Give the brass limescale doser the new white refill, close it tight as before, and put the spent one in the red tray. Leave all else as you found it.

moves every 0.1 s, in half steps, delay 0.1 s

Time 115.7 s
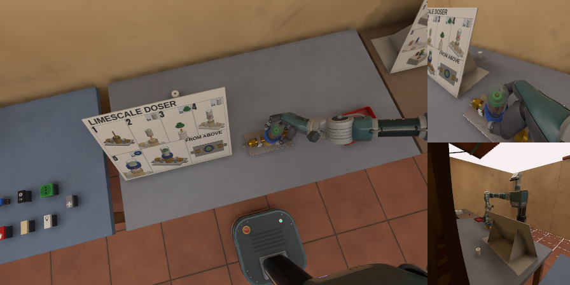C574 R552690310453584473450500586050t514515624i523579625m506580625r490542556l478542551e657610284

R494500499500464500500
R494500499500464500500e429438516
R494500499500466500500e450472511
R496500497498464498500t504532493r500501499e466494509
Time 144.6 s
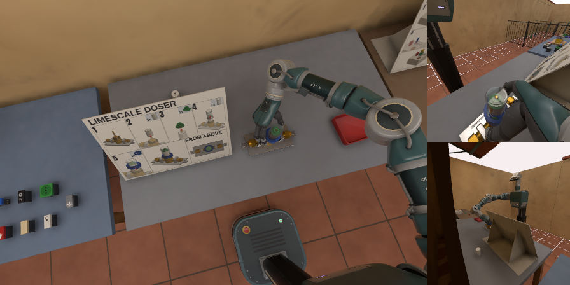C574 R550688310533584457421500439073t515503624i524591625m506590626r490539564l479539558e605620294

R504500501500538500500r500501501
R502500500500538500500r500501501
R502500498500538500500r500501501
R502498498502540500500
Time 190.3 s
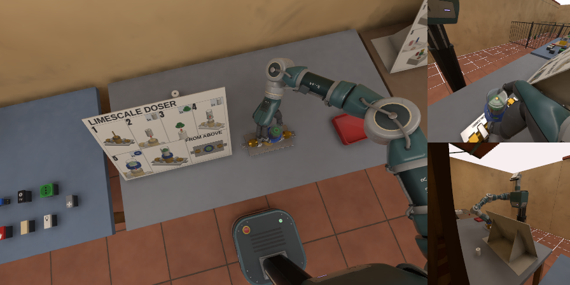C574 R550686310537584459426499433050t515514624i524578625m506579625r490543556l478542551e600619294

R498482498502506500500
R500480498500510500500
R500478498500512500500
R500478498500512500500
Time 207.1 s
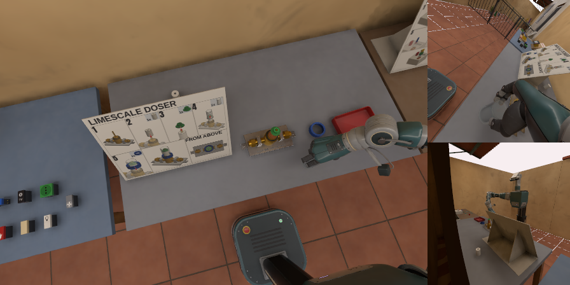C574 R585689286500600500403500475034t516521624i524569626m507571626r490543556l478542551e678609268

R498520498
R498514498
R498510498
hold
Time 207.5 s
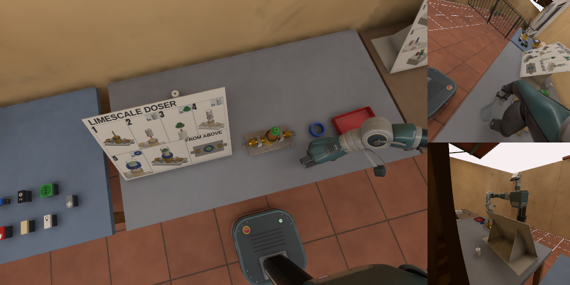C574 R585692286500600500403500475034t516521624i524569626m507571626r490543556l478542551e677610268

hold
Rt503524494i498488497m499488496
R498502498t501508499i499496499m499496499
Rt500499500i500501500m500501500
Rt500499500i500501500
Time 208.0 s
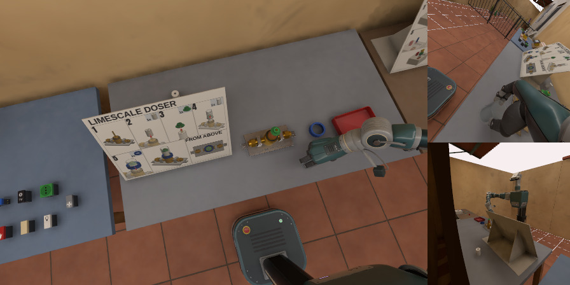C574 R585692286500600500403500475036t516520625i524570626m507571626r490543556l478542551e677610268

Rt500499500i500502500m501502500
Rt500498500i500502500m500502500
Rt500496500i500506500m500505500r500499501l500499501
Rt499498500i500504500m499504500r500499502
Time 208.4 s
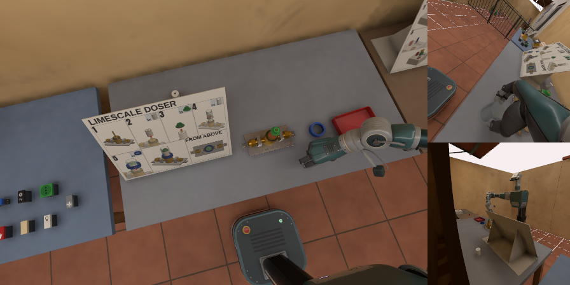C574 R585693286500600500403500475041t516517625i524573626m507574626r490543556l478542551e677610268

Rt499500500m499502500r500498506l500499504
Rr500499504l501498506
Rt500499500i499502500m500502500
Rt500495500i499506500m500505500r500498503l500500503
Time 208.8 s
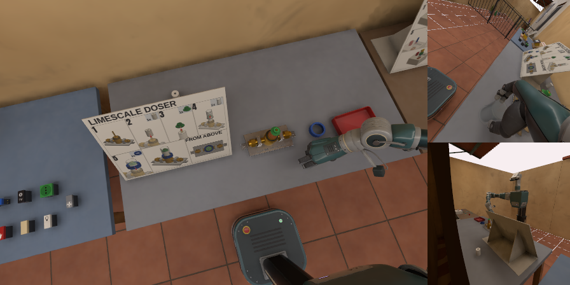C574 R585693286500600500403500475046t515516625i524576626m506577626r490541561l478540555e677610268

Rl500500502
Rr500499503
Rl501500501
Rr500501501l501500501
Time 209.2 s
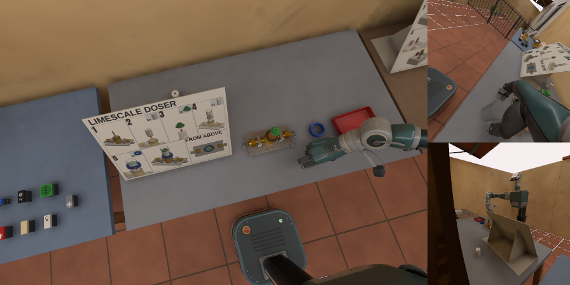C574 R585693286500600500403500475055t515511625i523582626m506582626r490539565l478540559e677610268

R498498498r500501501
R498490498r500501501
R498476498
R498458500
R498446500
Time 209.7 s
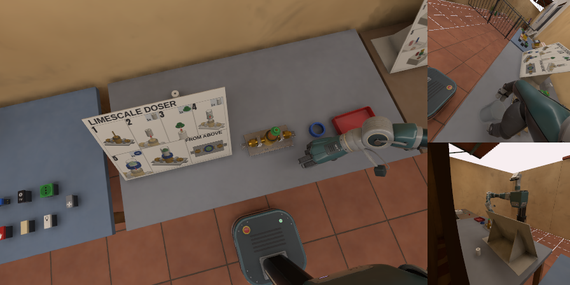C574 R585689286500600500403500475056t515511625i523582626m506582626r490540566l479540559e678609267

R498462500
R498484498
hold
hold
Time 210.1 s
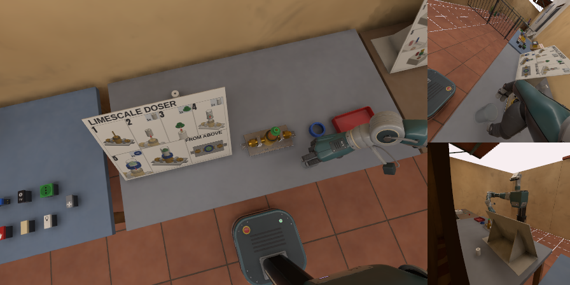C574 R585683286500600500403500475056t515511625i523582626m506582626r490540566l479540559e679608266

R492482501
R485464506t500502500i500498500m500498500
R476444515t500504499m500497499
R467436521t500502500
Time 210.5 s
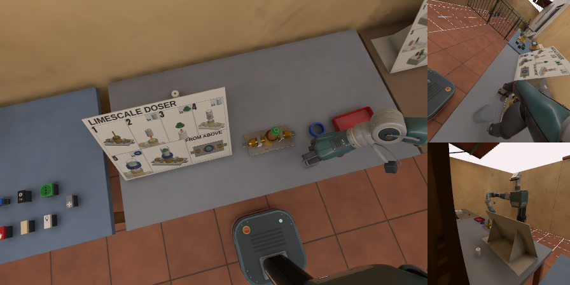C574 R584679287500600500403500475055t515511625i523582626m506582626r490540566l479540559e678606267

R447450533t500503500i500498500m500498500
R429476544t500509499i500495499m500495499r500500498l500500498e436476553
R420490551t499500500i500499500m500500501r500500501l500499500
R422490549t500507499i500496499m500496499r500500499l500500499
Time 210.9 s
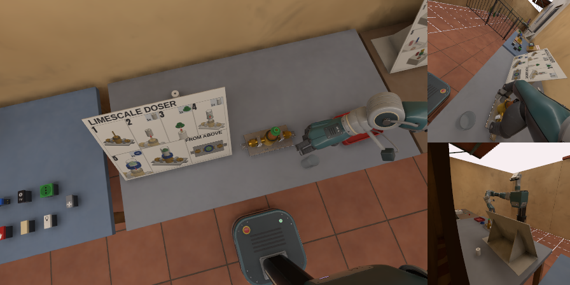C574 R574670294500600500403500475046t515517624i523578625m506577625r490540565l479540559e669601274

R425488546t500500501i500498500m500498500r500500501l500500501
R429490544t500504500
R438498539t501512498i500494500m500494499r500501499l501500499
R451508533t500502500i500496500m500497500r500500501l501500500
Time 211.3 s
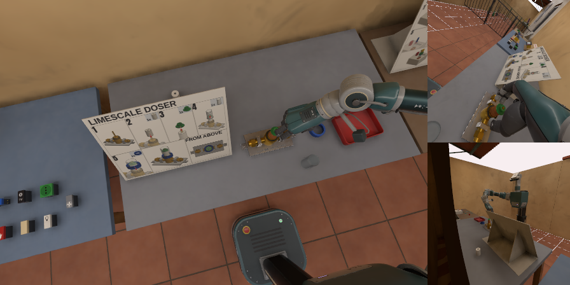C574 R558668305500600499403500475040t515520624i523575625m506575625r490540566l478539559e654599284

R469516520t500503500i500498500r500500501
R485520508t499496501i500499500m500500501
R496522499t500501500r500500499
R501522496t500498500r499500500
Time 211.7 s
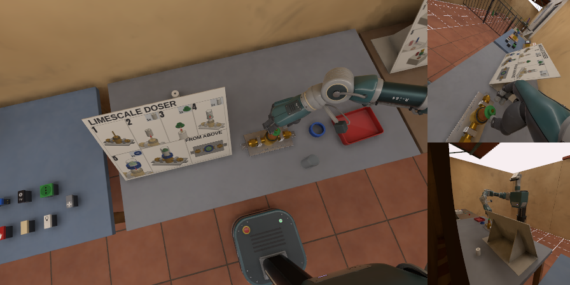C574 R551671310500600500403500475031t515525624i523571625m506571625r490540566l479539559e646602288

R501518496t500498500r500500501
R498512498r500500501
hold
R498502498
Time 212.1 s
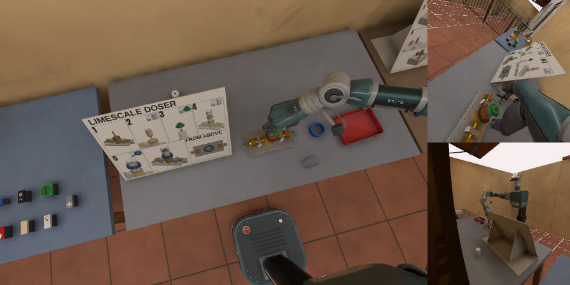C574 R551675310500600500403500475032t515523624i523570625m506571625r490540567l479539559e646604289

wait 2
R498500498t500502500i500499500m500497500
R498502498t500503500m500498500r500500499
Rt500508499i500497500m500497499r500500497l500500499
Rt500503500i500497500m500496500r500500499l500500501
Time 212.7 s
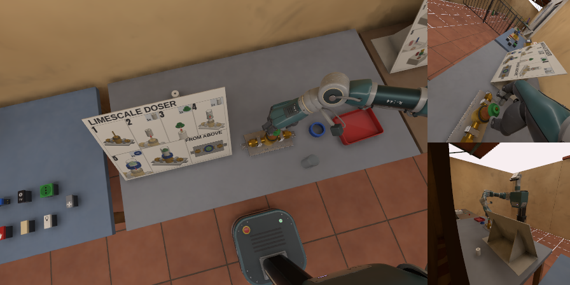C574 R551675310500600500403500475030t515525624i523570625m506569625r490540566l479539559e646604289

Rt500503500i500496500m500496500r500500501l500500501
Rt500502501i500496501m500496501
Ri500496500m500495500
Rt500503500i500495500m500495500
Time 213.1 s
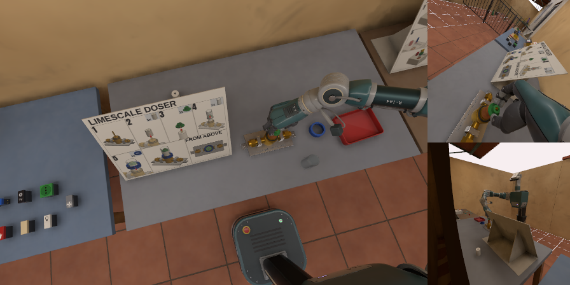C574 R551675310500600500403500475021t515529624i523565625m506565625r490540566l479539560e646604289

Rt500505500i500494500m500495500
Rt500505500m500495500
Rt500501499i500499499m500499499
Rt500507497i500497498m500497498r500500499l500500499
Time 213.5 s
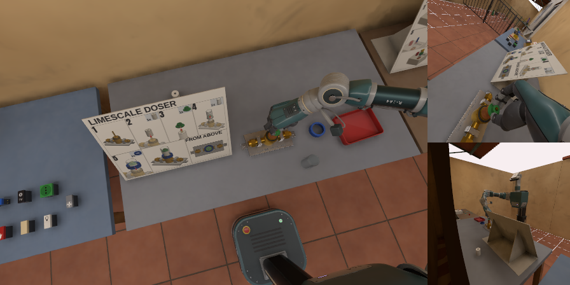C574 R551675310500600500403500475013t515532625i524561626m506559626r490540566l479539560e646604289

Rt501513496i499494498m500495497r500500497l500500497
Rt501515495i499493498m500494497l501500497
R499498496t501514496r500500497
R499496496i498492497r500500497l501501497
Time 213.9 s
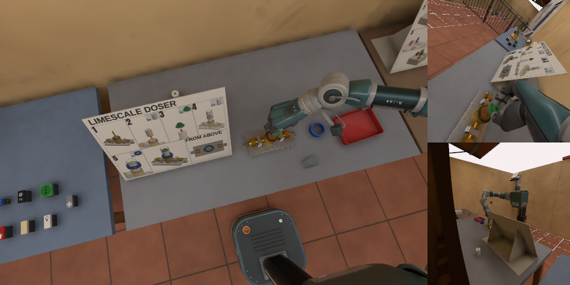C574 R551675310500600500403500475011t515534624i524561625m507559625r490540563l479539557e646604289

R499492496t501508498i499494498m499496499
R498490498r500500497l500500498
R498488498r500501497l500500498
R500486498t501509497l500500498
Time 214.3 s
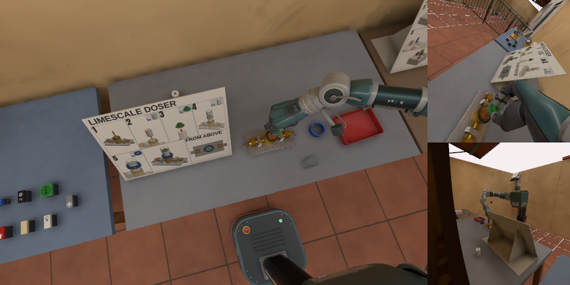C574 R551674310500600500403500475011t515533624i524560625m506559625r490540560l479540555e646603289

R500482498
R498482498r500501498l500501498
R499482496
R499484496
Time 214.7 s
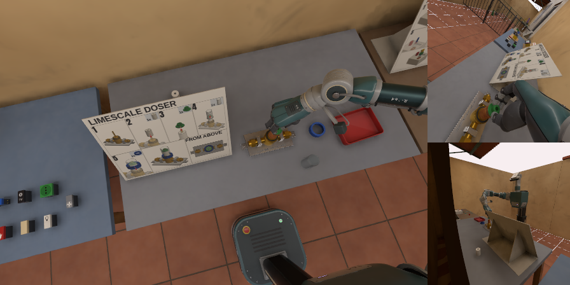C574 R551671310500600500403500475011t515533624i524560625m506559625r490541557l478541552e646601288

R499486496t501509498r499501499l500501499
R499488496
R499490496
hold
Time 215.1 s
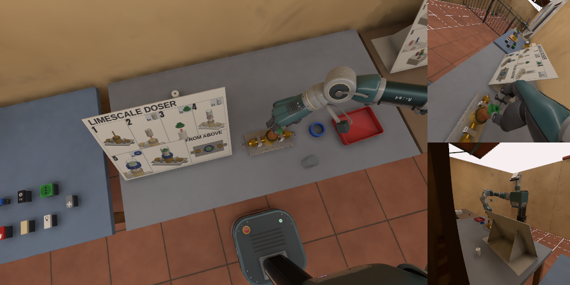C574 R551668310500600500403500475011t515533624i524560625m506559625r490542556l478542551e647600288

hold
hold
R501500480
R506502458
